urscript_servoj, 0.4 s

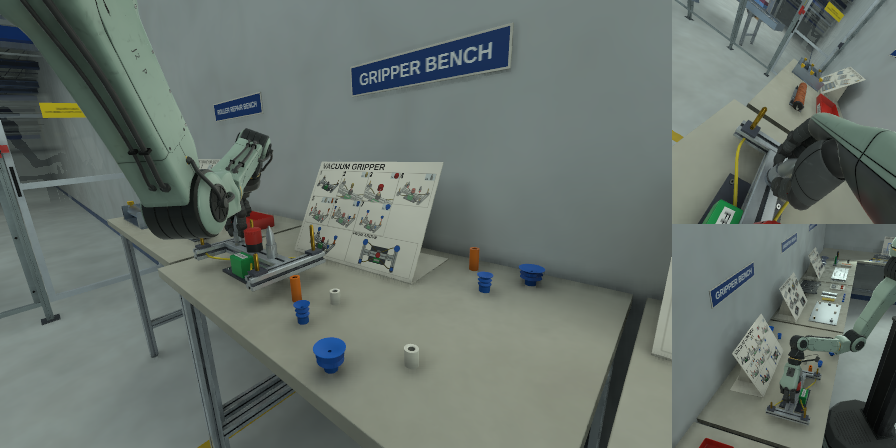R joints -13 22 87 25 -82 -41, 637 232 953, -1 0 -100, 55 84 0, 17, tips 19 37 148, 31 73 150, 7 73 149, -13 52 67. Torso joints 756. Base. Camera -126 -319 1193, 92 31 -26, 30 -95 -7
servoj([-0.2268, 0.3822, 1.5183, 0.4389, -1.4254, -0.7222])
rq_move(218)
set_thumb([0.019, 0.037, 0.148])
set_index([0.031, 0.073, 0.150])
set_middle([0.007, 0.073, 0.149])
set_ring([-0.013, 0.052, 0.067])
set_torso([0.756])
set_base([0.000, 0.000, 0.0000])

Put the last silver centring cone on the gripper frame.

servoj([-0.3363, 0.2922, 1.6510, 0.0714, -1.3018, -0.1132])
rq_move(250)
set_thumb([0.020, 0.060, 0.140])
set_index([0.029, 0.062, 0.145])
set_middle([0.007, 0.064, 0.145])
set_base([0.000, 0.000, 0.0001])
